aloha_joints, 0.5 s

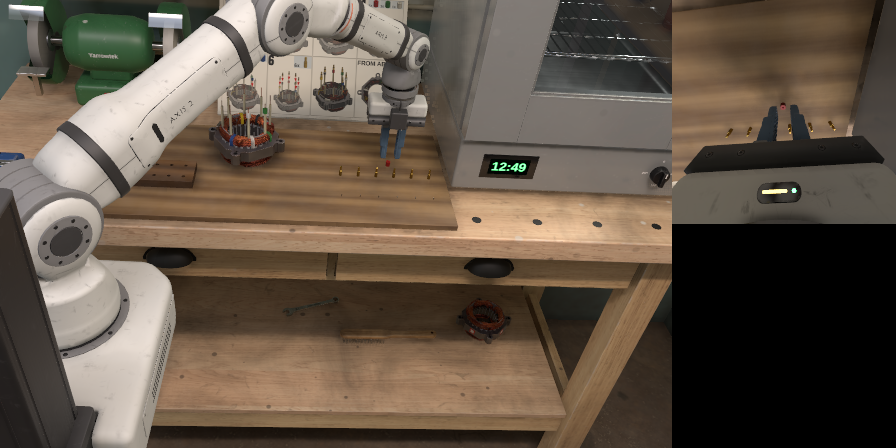R joints 43 61 58 0 61 -44, 578 -485 49, 0 0 -100, 2 -100 0, 18. Torso joints 569. Base. Camera -548 -306 767, 77 -6 -63, -1 -100 7
[0.752, 1.066, 1.013, -0.001, 1.064, -0.769, 0.16, 0.569, 0.000, 0.000, 0.000]

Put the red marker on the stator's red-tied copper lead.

[0.751, 1.079, 1.028, -0.002, 1.036, -0.767, 0.16, 0.569, 0.000, 0.000, 0.000]
